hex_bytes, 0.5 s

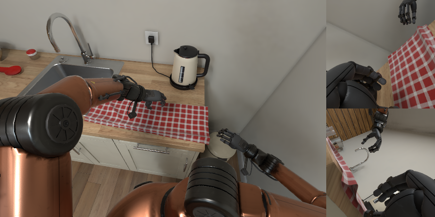R 275 664 340, -53 58 62, -54 -80 28, 26, tips 12 20 105, 17 58 106, 3 58 105, -11 59 102. L -30 536 431, 8 98 21, -95 14 -29, 40, tips 13 -13 104, 18 -65 105, 3 -66 105, -11 -66 102. Head -36 52. Camera 687, 0 79 61, 100 0 0

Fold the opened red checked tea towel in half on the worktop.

8CC7B67CB6DB891656AF48008008008008008008008008008008008009026D881B7A380F9337F9800800800800800800800800800800800800800800
